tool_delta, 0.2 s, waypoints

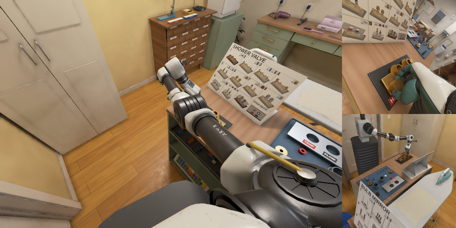R 121 571 574, 1 100 0, 91 -1 -41, 27, tips 15 26 124, 24 67 125, 6 69 125, -10 43 56, -22 42 51. Base. Head -25 50. Camera 642, 0 77 63, 100 0 0

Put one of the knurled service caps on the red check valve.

R498499501501499495507t500495500i500505500m500505500r500500500l500500500 B500500500 E504499
